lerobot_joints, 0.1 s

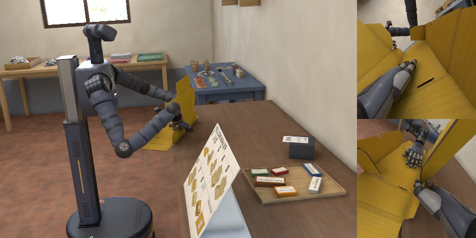R joints 20 29 -16 113 -120 93 156, 448 -164 808, -13 0 -99, 49 87 -7, 39, tips 59 94 70, 32 144 97, 4 153 102, -18 145 97, -40 123 85. L joints 48 42 -68 78 120 -67 -92, 471 127 735, -7 -31 -95, 25 91 -32, 31, tips 56 -104 74, 27 -145 95, 4 -155 99, -18 -146 96, -40 -123 85. Torso joints 632. Base. Camera 386 -2010 1517, 4 95 -31, 100 -6 -6
{"right_j1.pos": 19.8, "right_j2.pos": 29.3, "right_j3.pos": -16.1, "right_j4.pos": 112.6, "right_j5.pos": -119.9, "right_j6.pos": 93.2, "right_j7.pos": 156.3, "right_grip.pos": 41, "right_thumb_x.pos": 59.2, "right_thumb_y.pos": 94.1, "right_thumb_z.pos": 70.0, "right_index_x.pos": 32.2, "right_index_y.pos": 143.8, "right_index_z.pos": 96.5, "right_middle_x.pos": 4.3, "right_middle_y.pos": 153.2, "right_middle_z.pos": 101.8, "right_ring_x.pos": -17.7, "right_ring_y.pos": 144.7, "right_ring_z.pos": 97.4, "right_little_x.pos": -39.8, "right_little_y.pos": 123.1, "right_little_z.pos": 84.9, "left_j1.pos": 48.4, "left_j2.pos": 41.9, "left_j3.pos": -68.1, "left_j4.pos": 78.4, "left_j5.pos": 120.3, "left_j6.pos": -67.0, "left_j7.pos": -91.6, "left_grip.pos": 33, "left_thumb_x.pos": 55.7, "left_thumb_y.pos": -103.6, "left_thumb_z.pos": 74.4, "left_index_x.pos": 26.6, "left_index_y.pos": -144.8, "left_index_z.pos": 95.4, "left_middle_x.pos": 4.5, "left_middle_y.pos": -155.3, "left_middle_z.pos": 99.4, "left_ring_x.pos": -18.1, "left_ring_y.pos": -145.8, "left_ring_z.pos": 96.2, "left_little_x.pos": -39.5, "left_little_y.pos": -123.4, "left_little_z.pos": 85.0, "t1.pos": 631.5, "forward.pos": 0.0, "left.pos": 0.0, "turn_left.pos": 0.0}

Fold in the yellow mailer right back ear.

{"right_j1.pos": 22.3, "right_j2.pos": 28.6, "right_j3.pos": -15.4, "right_j4.pos": 106.8, "right_j5.pos": -115.2, "right_j6.pos": 96.0, "right_j7.pos": 156.3, "right_grip.pos": 42, "right_thumb_x.pos": 59.2, "right_thumb_y.pos": 94.1, "right_thumb_z.pos": 70.0, "right_index_x.pos": 24.2, "right_index_y.pos": 148.8, "right_index_z.pos": 89.5, "right_middle_x.pos": 3.8, "right_middle_y.pos": 152.4, "right_middle_z.pos": 102.0, "right_ring_x.pos": -18.2, "right_ring_y.pos": 144.8, "right_ring_z.pos": 97.1, "right_little_x.pos": -40.2, "right_little_y.pos": 123.0, "right_little_z.pos": 84.6, "left_j1.pos": 48.5, "left_j2.pos": 41.7, "left_j3.pos": -68.5, "left_j4.pos": 78.3, "left_j5.pos": 119.6, "left_j6.pos": -66.7, "left_j7.pos": -91.2, "left_grip.pos": 31, "left_thumb_x.pos": 55.7, "left_thumb_y.pos": -103.6, "left_thumb_z.pos": 74.4, "left_index_x.pos": 26.6, "left_index_y.pos": -143.4, "left_index_z.pos": 95.8, "left_middle_x.pos": 4.4, "left_middle_y.pos": -152.2, "left_middle_z.pos": 103.5, "left_ring_x.pos": -17.5, "left_ring_y.pos": -144.3, "left_ring_z.pos": 98.0, "left_little_x.pos": -39.7, "left_little_y.pos": -123.5, "left_little_z.pos": 84.6, "t1.pos": 631.3, "forward.pos": 0.1, "left.pos": 0.0, "turn_left.pos": 0.0}
